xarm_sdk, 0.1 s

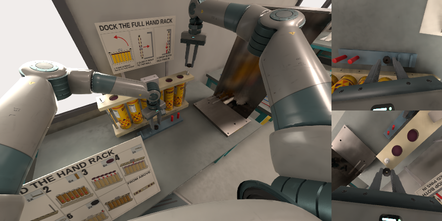R 770 -302 313, 0 0 -100, 57 82 0, 29. L 542 -40 55, 0 0 -100, -51 86 0, 43. Base. Camera 135 -18 625, 66 -14 -73, -21 -98 0
right.set_servo_cartesian([770.3, -302.2, 312.8, -179.9, -0.2, 144.9])
right.set_gripper_position(190)
left.set_servo_cartesian([541.9, -40.4, 54.8, 179.8, -0.1, -149.4])
left.set_gripper_position(284)
base.move(0.0, 0.0, 0.0)

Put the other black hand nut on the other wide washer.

right.set_servo_cartesian([751.2, -291.5, 309.7, -179.9, -0.2, 144.9])
right.set_gripper_position(98)
left.set_servo_cartesian([542.3, -40.1, 40.4, 179.8, -0.1, -149.4])
